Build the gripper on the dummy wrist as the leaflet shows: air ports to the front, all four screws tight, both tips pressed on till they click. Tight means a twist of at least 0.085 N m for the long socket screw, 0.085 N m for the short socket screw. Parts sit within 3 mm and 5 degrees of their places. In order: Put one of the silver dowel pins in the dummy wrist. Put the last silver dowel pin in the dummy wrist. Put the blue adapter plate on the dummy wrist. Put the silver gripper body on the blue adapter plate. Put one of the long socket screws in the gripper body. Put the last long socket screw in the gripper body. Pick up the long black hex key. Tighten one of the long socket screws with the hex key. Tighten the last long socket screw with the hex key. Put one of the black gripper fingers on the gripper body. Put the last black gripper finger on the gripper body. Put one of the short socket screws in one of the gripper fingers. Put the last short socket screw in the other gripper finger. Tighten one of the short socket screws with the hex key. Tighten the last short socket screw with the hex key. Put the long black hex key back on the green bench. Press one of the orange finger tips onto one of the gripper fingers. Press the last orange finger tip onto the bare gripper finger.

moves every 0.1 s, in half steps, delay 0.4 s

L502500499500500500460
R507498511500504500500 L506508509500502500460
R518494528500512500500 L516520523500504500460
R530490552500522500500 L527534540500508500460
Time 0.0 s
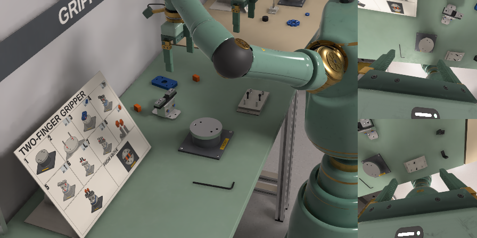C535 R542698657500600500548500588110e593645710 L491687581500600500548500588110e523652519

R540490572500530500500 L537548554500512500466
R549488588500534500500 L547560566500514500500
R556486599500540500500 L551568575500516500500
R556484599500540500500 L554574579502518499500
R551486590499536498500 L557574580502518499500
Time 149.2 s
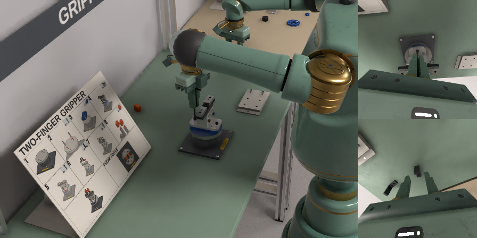C535 R536752699500600500421500562036e608690687 L499736595501600500572500569005e500651529

L500502498500616502500
L500502498500616500500
L500500498500618500500
L500500498500618502500
L500500498500616502500
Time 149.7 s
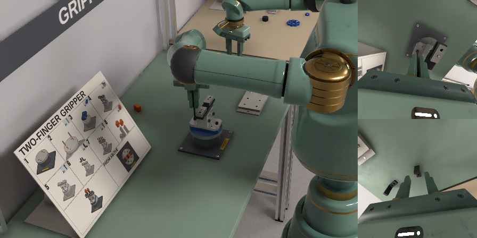C535 R536752699500600500421500562036e608690687 L499736595501600500594499466005e498660525

L500500498500616500500
L500502498500618500500e501524496
L500502498500618502500
L500500498500616502500
L500500500500616500500
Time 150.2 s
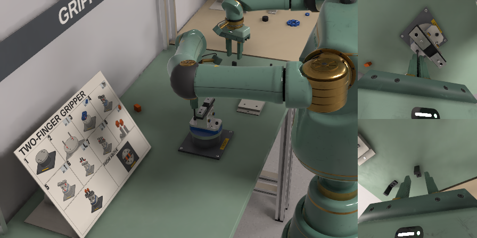C535 R536752699500600500421500562036e608690687 L499736595501600501511500401005e497669523

L500500500500618500500
L500500498500608502500
L500496498500562502500
L500490498500512500500
L500490498500472500500
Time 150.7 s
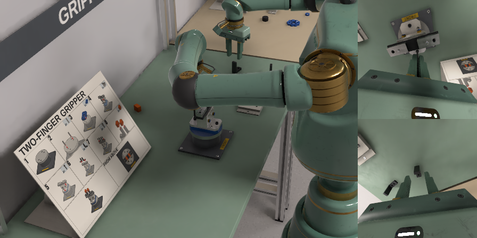C535 R536752699500600500421500562036e608690687 L499736595501600500416501446005e498676523

L500494500500444500500
L502496500500416500500
L502498500500394500500
L500498500500384500500
L500498500500382500500
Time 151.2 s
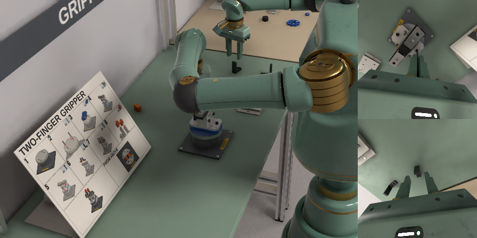C535 R536752699500600500421500562036e608690687 L499735595501600500401501484005e498678522

L502498500500384500500e497464505
L502498500500384498500
L502498500500384498500
L500498498500382500500
L500498498500382500500
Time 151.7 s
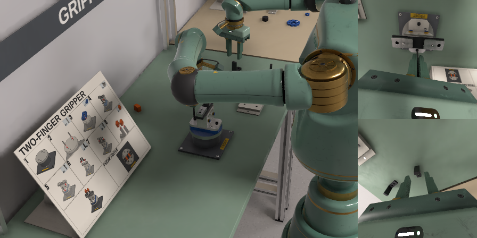C535 R536752699500600500421500562036e608690687 L498735595500600500458501409005e497672523

L502498500500384500500
L502498500498384498500e504466514
L502498500500384498500
L500498500500384500500
L500498498500382500500
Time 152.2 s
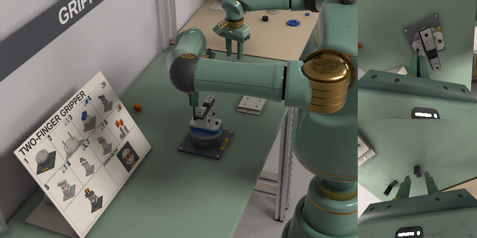C535 R536752699500600500421500562036e608690687 L499735595500600501563500422005e497663524

L502498498500382500500e510460513
L502498500500384500500
L502498500500386498500
L502500500500394498500
L500498500500432500500
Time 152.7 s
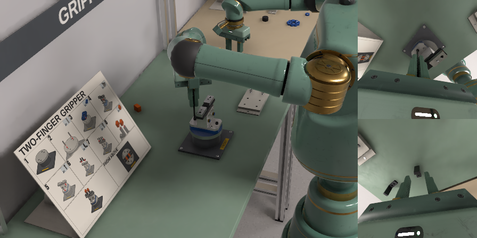C535 R536752699500600500421500562036e608691687 L499735595500600500598499522005e498654527

L500498500500474500500
hold
hold
L502504500
L502508500500502500500
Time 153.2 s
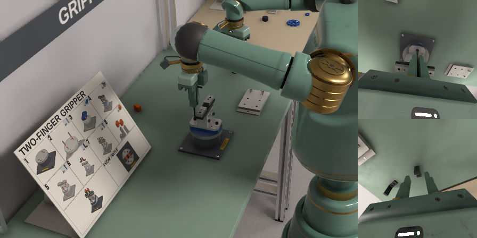C535 R536752699500600500421500562036e608690687 L499735595501600500539500592005e501646531

L502508500500504502500
L502504500500512502500
L502502500500532500500
L500500498500556498500e495512493
L500500498500584500500
